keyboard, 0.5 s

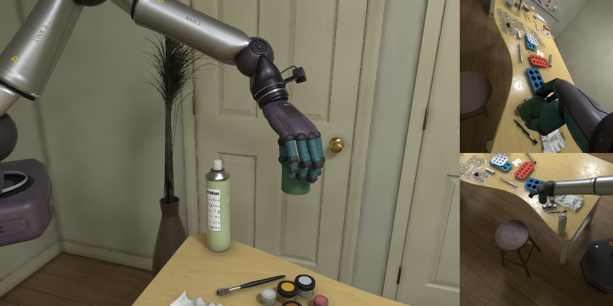R 128 246 633, 0 100 0, 60 -1 -80, 46, tips 16 15 124, 21 76 125, 4 78 125, -12 69 122, -28 72 109. Camera 465, 0 31 95, 100 1 0

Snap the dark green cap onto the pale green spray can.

> a88 r39 w54 x15
